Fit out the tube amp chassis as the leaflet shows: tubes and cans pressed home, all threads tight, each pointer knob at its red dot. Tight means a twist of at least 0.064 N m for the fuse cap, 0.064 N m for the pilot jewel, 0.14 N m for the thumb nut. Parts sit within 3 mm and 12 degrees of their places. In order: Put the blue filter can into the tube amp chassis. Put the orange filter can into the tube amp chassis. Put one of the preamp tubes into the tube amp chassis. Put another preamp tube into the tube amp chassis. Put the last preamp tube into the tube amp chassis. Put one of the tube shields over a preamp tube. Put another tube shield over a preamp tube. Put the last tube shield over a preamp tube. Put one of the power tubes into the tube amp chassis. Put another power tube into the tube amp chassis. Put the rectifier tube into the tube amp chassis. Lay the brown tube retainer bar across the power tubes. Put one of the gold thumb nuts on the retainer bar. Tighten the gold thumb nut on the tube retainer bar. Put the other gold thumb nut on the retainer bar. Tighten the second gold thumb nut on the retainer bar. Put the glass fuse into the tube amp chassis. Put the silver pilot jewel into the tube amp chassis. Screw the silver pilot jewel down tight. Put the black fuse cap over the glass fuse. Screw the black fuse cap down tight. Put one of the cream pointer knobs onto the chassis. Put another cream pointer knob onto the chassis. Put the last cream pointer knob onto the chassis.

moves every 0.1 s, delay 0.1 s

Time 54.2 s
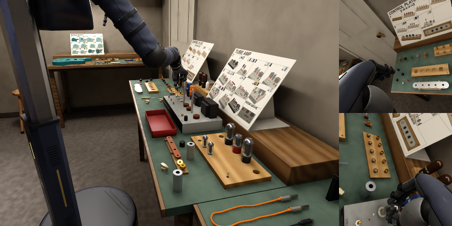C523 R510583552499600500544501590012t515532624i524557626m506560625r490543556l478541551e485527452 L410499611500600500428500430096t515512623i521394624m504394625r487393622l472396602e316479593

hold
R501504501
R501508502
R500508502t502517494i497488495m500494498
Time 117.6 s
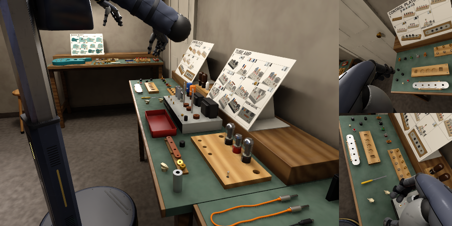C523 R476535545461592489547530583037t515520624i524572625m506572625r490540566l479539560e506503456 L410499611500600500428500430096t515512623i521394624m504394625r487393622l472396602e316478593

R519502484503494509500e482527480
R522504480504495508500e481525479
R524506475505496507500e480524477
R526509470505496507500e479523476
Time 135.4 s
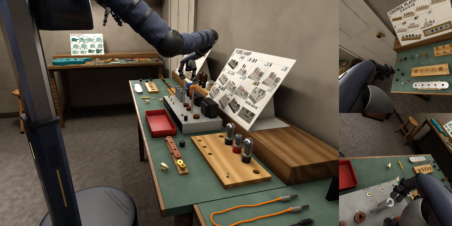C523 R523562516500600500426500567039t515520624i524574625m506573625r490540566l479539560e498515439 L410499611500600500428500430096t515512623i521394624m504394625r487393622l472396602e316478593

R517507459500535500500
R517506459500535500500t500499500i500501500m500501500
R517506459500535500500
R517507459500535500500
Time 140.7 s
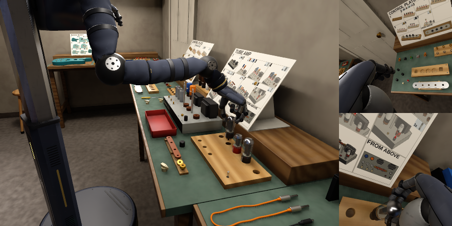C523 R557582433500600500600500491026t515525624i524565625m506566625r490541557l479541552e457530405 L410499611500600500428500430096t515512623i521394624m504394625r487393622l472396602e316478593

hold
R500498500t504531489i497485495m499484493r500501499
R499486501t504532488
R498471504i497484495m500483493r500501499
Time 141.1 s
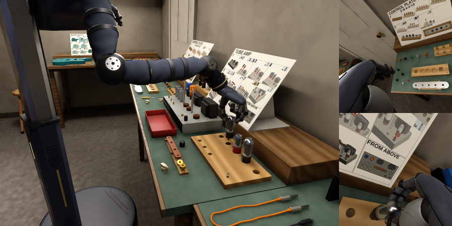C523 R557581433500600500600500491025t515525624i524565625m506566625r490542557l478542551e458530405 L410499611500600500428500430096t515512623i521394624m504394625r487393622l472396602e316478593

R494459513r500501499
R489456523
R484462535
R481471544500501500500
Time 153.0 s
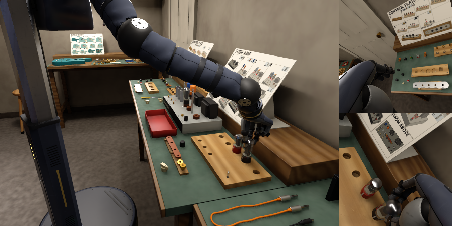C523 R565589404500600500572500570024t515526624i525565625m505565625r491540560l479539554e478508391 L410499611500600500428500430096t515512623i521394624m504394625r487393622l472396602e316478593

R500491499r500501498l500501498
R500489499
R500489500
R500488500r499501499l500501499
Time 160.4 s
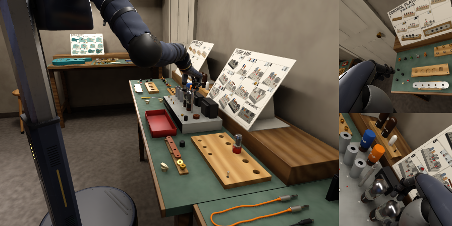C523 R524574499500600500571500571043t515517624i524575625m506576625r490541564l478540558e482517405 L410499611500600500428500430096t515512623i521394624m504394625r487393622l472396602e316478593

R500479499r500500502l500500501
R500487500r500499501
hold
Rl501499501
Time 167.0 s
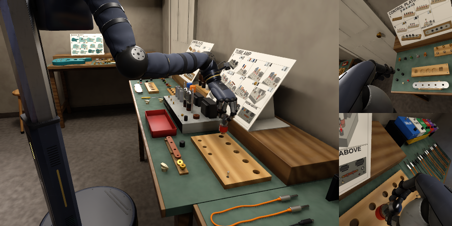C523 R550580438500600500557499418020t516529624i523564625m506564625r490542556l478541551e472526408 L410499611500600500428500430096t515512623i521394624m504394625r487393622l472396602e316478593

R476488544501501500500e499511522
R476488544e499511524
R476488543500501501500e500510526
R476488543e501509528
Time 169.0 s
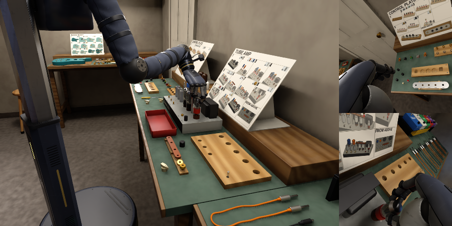C523 R530578474500600500555500417020t515529624i523564625m506564625r490543556l478541551e469535430 L410499611500600500428500430096t515512623i521394624m504394625r487393622l472396602e316478593

R499506499
hold
hold
R500502500
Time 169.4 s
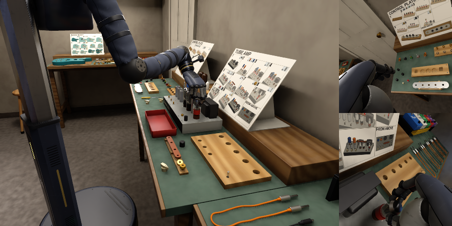C523 R530579474500600500555500417020t515529624i523564625m506564625r490543556l478541551e468535430 L410499611500600500428500430096t515512623i521394624m504394625r487393622l472396602e316478593

R500503500
R500506500
R499510499
R499513499
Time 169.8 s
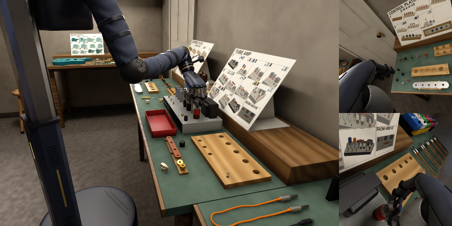C523 R530579474500600500555500417020t515529624i523564625m506564625r490543556l478541551e468535430 L409499611500600500428500430096t515512623i521394624m504394625r487393622l472396602e316478593

R499515499
R499514499t504532487
hold
hold
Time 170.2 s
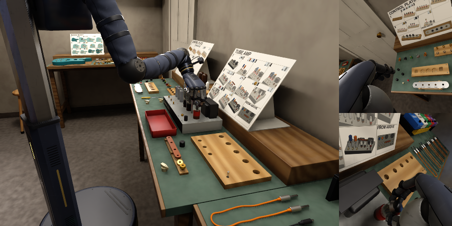C523 R530581474501600500555500417020t514529624i523564625m506564625r490543556l478541551e468536430 L409499611500600500428500430096t515512623i521394624m504394625r487393622l472396602e316478593

R500505499
R500500499t503525491i499488496m500488495
R500499499t501509498i500496499m500496499
Rt500499500i500501500m500501500
Rt499498500i499502500m500502500
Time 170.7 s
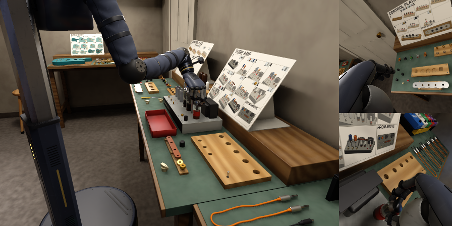C523 R530581474500600500555500417021t515528624i524564625m506564625r490543556l478541551e468536430 L410499611500600500428500430096t515512623i521394624m504394625r487393622l472396602e316478593

Rt499498500i499503500m500503500
R500500500t500497500i499504500m500504500
Rt500491500i500510500m500509500r500498503l500500503
Rt500493500i500508500m500507500r500497504l500499503
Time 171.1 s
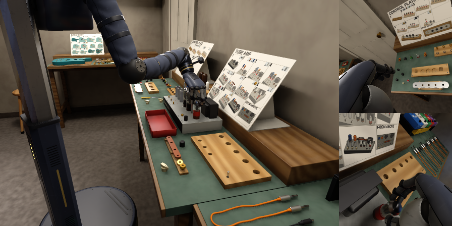C523 R530581474500600500555500417027t515525624i523567625m506568625r490543556l478541551e468536430 L410499611500600500428500430096t515512623i521394624m504394625r487393622l472396602e316478593

Ri501505500r500498506l501498506
Rt500499500l500499504
R500498500l500500503
R500490500r500500502l500500502e504497498
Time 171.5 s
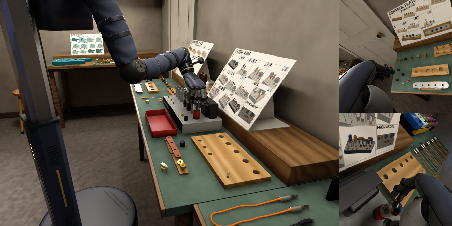C523 R530581474500600500555500417041t515519624i524575625m506575625r490540562l479540556e468536430 L410499611500600500428500430096t515512623i521394624m504394625r487393622l472396602e316478593

R501481500r500500502e507496497
R501477500r500500502
R500479500r500500502l500500501
R500487500
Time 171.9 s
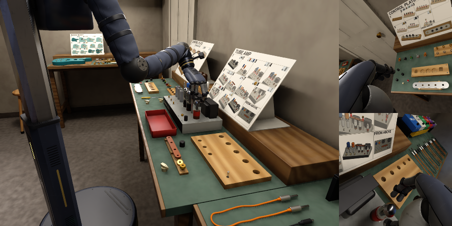C523 R530574474500600500556500417041t515519624i524575625m506575625r490540564l478540558e470535429 L410499611500600500428500430096t515512623i521394624m504394625r487393622l472396602e316478593

hold
hold
Rl501499501
R499500499
R496498493500495500500
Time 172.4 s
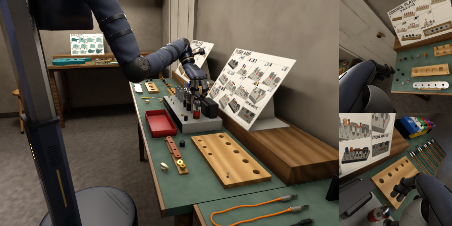C523 R530571474500600500555500417041t515519624i524575625m506575625r490540566l478539559e470534429 L410499611500600500428500430096t515512623i521394624m504394625r487393622l472396602e316478593

R491499484500488500500t500501500i500501500
R485509472500480500500i500499500
R479519463500474500500i500501500e478482434
R477524459500471500500i500499500e477471428
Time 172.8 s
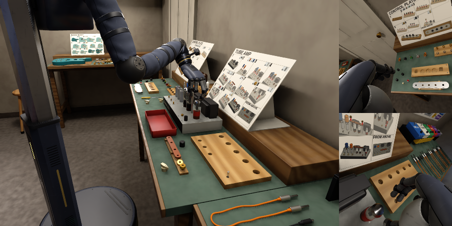C523 R526572468500600500569500427041t515519624i524575625m506575625r490540566l479539560e467533418 L410499611500600500428500430096t515512623i521394624m504394625r487393622l472396602e316478593

R477524460500471500500i500501500e479463431
R477524461501471500500t501505499i500498500m500498500r500500499l500500499e483455437
R476524461501470500500t500501500m500499500r500500501l500501500e487449444
R476524461500470500500t500504500i500499500m500499500r499500500l500500499e490448453
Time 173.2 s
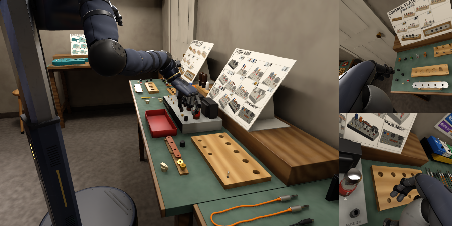C523 R517582450500600500593500463039t515520624i524575625m506574625r490540566l479539560e458517389 L410499611500600500428500430096t515512623i521394624m504394625r487393622l472396602e316478593

R476524461500470499500t500498500i500499500r500500501l500500501e493451464
R476524461501471500500
R478524464501473500500t500498500
R484524476500482500500
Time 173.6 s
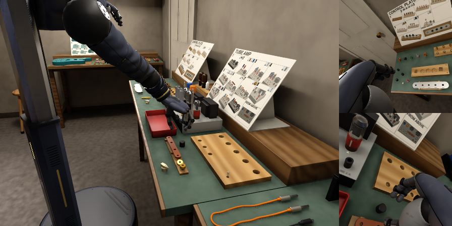C523 R507592434500600500600500506037t515521624i524573625m506573625r490540566l479539560e455497372 L410499611500600500428500430096t515512623i521394624m504394625r487393622l472396602e316478593

R492521489500492500500l500500499
R498513497
R500504500500499500500
R500500500
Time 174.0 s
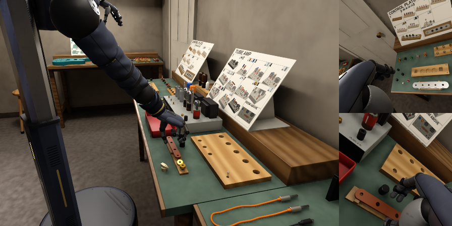C523 R502601427500600500597500523038t515520624i524573625m506573625r490540566l479539560e451496371 L410499611500600500428500430096t515512623i521394624m504394625r487393622l472396602e316478593

hold
hold
hold
R500506500
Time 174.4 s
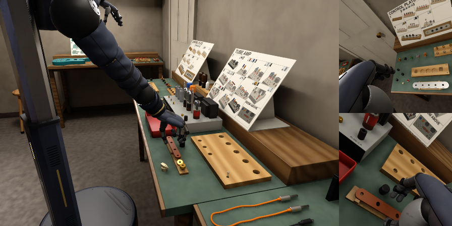C523 R502601427500600500597500524038t515520624i524573625m506573625r490540566l478539559e451496371 L410499611500600500428500430096t515512623i521394624m504394625r487393622l472396602e316478593

R500512500
R501514499
R501511500e501508504
R500507500
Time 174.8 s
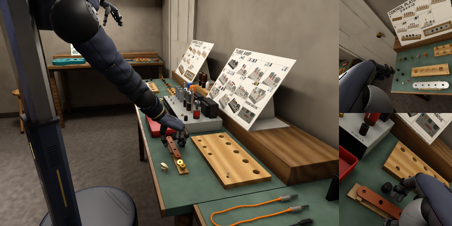C523 R503605427500600500597500524038t515520624i524573625m506573625r490540566l478539559e450499372 L410499611500600500428500430096t515512623i521394624m504394625r487393622l472396602e316478593

hold
hold
Rt500504500i500497500m500497500
Ri500496500m500496500
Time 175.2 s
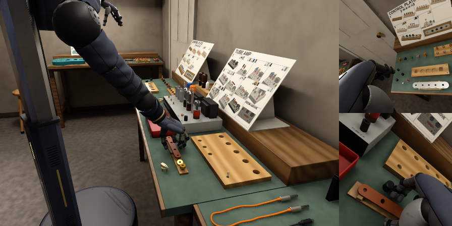C523 R503607427500600500597500524038t515520624i524573625m506573625r490540566l478539559e450500373 L410499611500600500428500430096t515512623i521394624m504394625r487393622l472396602e316478593

Rt500504500m500496500
Rt500504500i500496500m500496500
Ri500496500m500496500
Rt500503500m500496500
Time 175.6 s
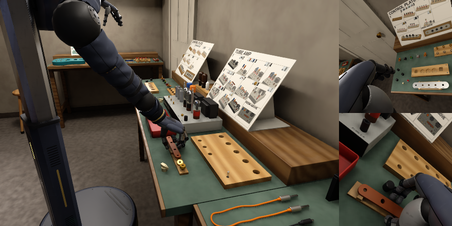C523 R503607427500600500597500524027t515526624i524568625m506568625r490540566l478539559e450500373 L410499611500600500428500430096t515512623i521394624m504394625r487393622l472396602e316478593

Rt500504500i500496500m500496500
Ri500496500m500496500
Rt500504500m500496500
Rt500499500m500501500
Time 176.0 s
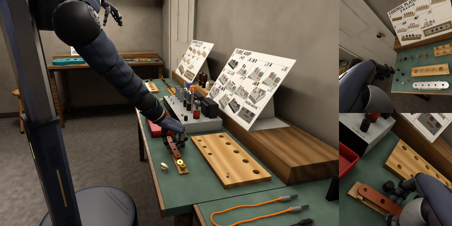C523 R503607427500600500597500524020t515529624i524563625m506563625r490540566l478539559e450500373 L410499611500600500428500430096t515512623i521394624m504394625r487393622l472396602e316478593

Rt500506498m500498499r500500499
Rt501513497i499496499m500495498r500500497l501501498
Rt501518495i499493498m500492497
Rt501516495r500500497l501501497
Ri499491497m499491497r500500497
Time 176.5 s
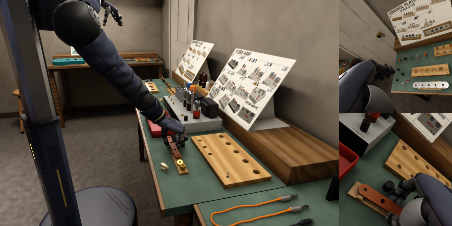C523 R503607427500600500597500524017t515531624i524563625m506563625r490540564l479540558e450500373 L410499611500600500428500430096t515512623i521394624m504394625r487393622l472396602e316478593

Rl500500498
Rr500500497l500500498
R500499500t502516495r500500497l500500498
R500495500
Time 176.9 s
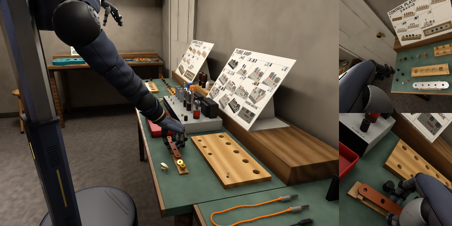C523 R503607427500600500597500524017t515531624i524563625m506563625r490540561l479540555e450500373 L410499611500600500428500430096t515512623i521394624m504394625r487393622l472396602e316478593

R500490500r500501497l500501498
R500486500
R500485500
R500491500t501516495m500492497r499501498l500501498
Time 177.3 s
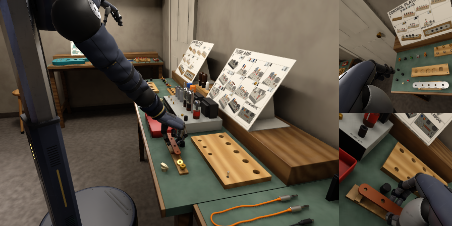C523 R502602427500600500597500524017t515531624i524563625m506563625r491541558l479541552e451497371 L410499611500600500428500430096t515512623i521394624m504394625r487393622l472396602e316478593

R500497500
hold
Rr500502499
R500498500
R500487501
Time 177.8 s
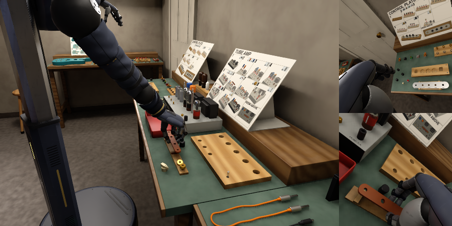C523 R502601427500600500597500524017t515531624i524563625m506563625r490542556l478542551e452495371 L410499611500600500428500430096t515512623i521394624m504394625r487393622l472396602e316478593

R502475505
R505467516e520478496
R508464527e528481500
R510469537e530493506
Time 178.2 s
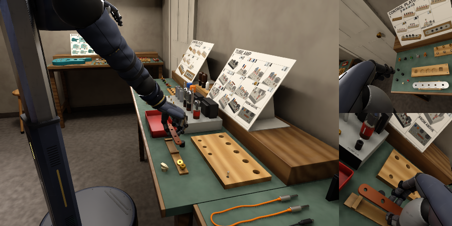C523 R503591430501600500597500524017t515531624i524562625m506563625r490543555l478542551e456489369 L410499611500600500428500430096t515512623i521394624m504394625r487393622l472396602e316478593

R511475543e529506512
R512479547e528514516
R513480547
R513480547501500501500
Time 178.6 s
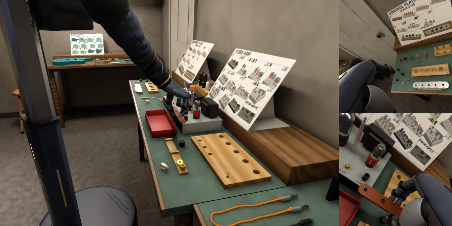C523 R508580447500600500597500524017t515531624i524562625m506563625r490543555l478542551e468490373 L410499611500600500428500430096t515512623i521394624m504394625r487393622l472396602e316478593

R512480547
R512480547
R512480546
R512480547
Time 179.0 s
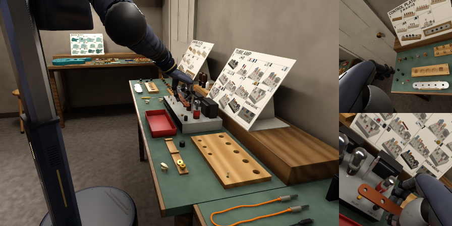C523 R513571467500600500597500523017t515531624i524562625m506563625r490543555l478542551e475502384 L410499611500600500428500430096t515512623i521394624m504394625r487393622l472396602e316478593

R512480548
R512479548
R511480548
R511486546e514520549
